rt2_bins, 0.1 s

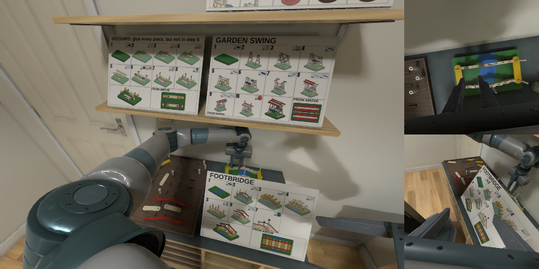R 392 -61 344, -1 71 -71, 100 1 0, 113. L 672 298 104, 13 7 -99, 50 -87 1, 33. Base. Head 42 36. Camera 121 59 746, 60 54 -59, 67 -74 0

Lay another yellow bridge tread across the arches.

0 128 128 128 128 128 128 31 114 140 127 128 128 128 189 128 128 128 128 128
